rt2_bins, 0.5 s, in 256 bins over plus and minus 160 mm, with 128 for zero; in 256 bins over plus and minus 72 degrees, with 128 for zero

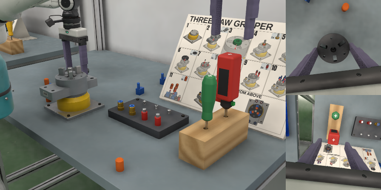R 577 -335 278, 0 0 -100, -25 97 0, 70. L 429 332 49, 0 0 -100, -25 97 0, 95. Base. Camera 53 -853 414, 46 81 -37, 86 -50 -3

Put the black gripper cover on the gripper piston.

0 128 128 128 128 128 128 115 129 128 186 128 128 128 85 128 128 128
